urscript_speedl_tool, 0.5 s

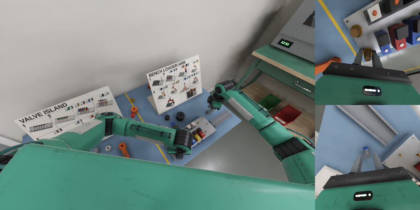R 362 659 446, 0 100 0, -20 0 -98, 36. L 101 667 158, 0 100 0, 100 0 -4, 28. Base. Camera 713, 0 81 59, 100 0 0

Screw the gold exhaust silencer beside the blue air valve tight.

speedl(in_tool([0.000, 0.000, 0.000, 0.00, 0.00, 0.00]), a=5) # right
rq_move(173) # right
speedl(in_tool([-0.001, -0.002, 0.001, 0.01, 0.00, 2.15]), a=5) # left
rq_move(214) # left
set_base([0.000, 0.000, 0.000])
